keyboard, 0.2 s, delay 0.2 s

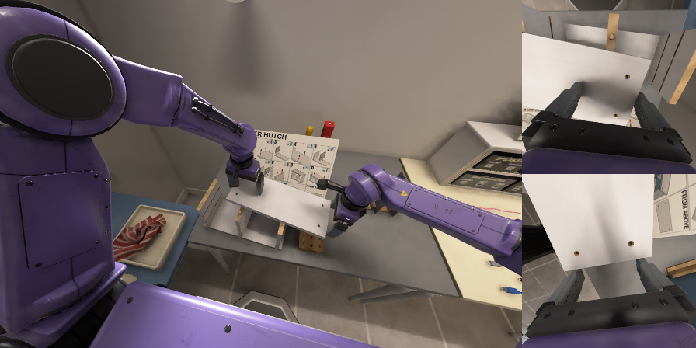R 235 534 252, -9 100 4, 37 0 93, 94. L -51 502 362, 3 100 -1, -93 4 36, 94. Base. Head 12 50. Camera 694, 0 77 64, 100 0 0

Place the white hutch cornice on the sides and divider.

R> r2 L> r2 s1 x1
